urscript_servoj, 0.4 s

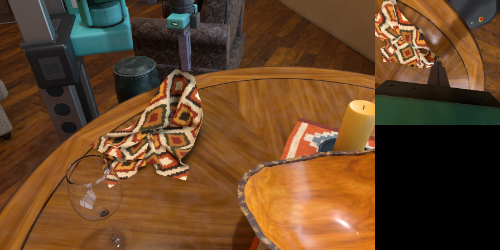R joints 64 104 67 0 -104 -34, 304 -511 161, 0 0 -100, 49 87 0, 2. Torso joints 529. Camera 171 -1328 580, 12 78 -62, 98 -19 -5
servoj([1.1103, 1.8128, 0.067, 0.0019, -1.8106, -0.6011])
rq_move(252)
set_torso([0.529])

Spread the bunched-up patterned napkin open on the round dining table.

servoj([1.0640, 1.7998, 0.036, -0.0017, -1.8364, -0.8481])
rq_move(248)
